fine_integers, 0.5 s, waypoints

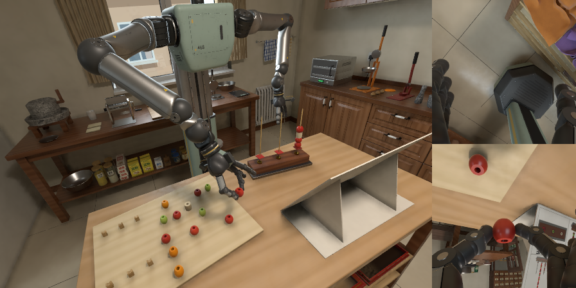R 628 -258 975, 50 23 -84, -43 90 0, 25, tips 0 -22 145, 23 89 140, 0 20 147, -23 89 139. L 207 440 885, 17 2 -99, 49 -87 7, 126, tips 0 76 145, 23 -74 147, 0 -74 147, -23 -74 147. Base. Camera 1011 -546 1431, -75 44 -50, 55 83 -9
62848,-25847,97476,-5623,25079,1687,2468,0,-2223,14471,2303,8910,13956,0,2015,14664,-2303,8919,13950,20749,44037,88503,29984,8023,2581,12610,0,7573,14487,2303,-7407,14654,0,-7407,14654,-2303,-7407,14654,0,0,0

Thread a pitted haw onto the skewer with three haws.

62947,-14916,104346,-5634,25104,1696,967,0,-1829,14380,2303,8872,13980,0,1401,14494,-2303,8881,13974,20744,44055,88511,29990,8025,2586,12610,0,7575,14486,2303,-7408,14653,0,-7408,14653,-2303,-7408,14653,-3,-7,2
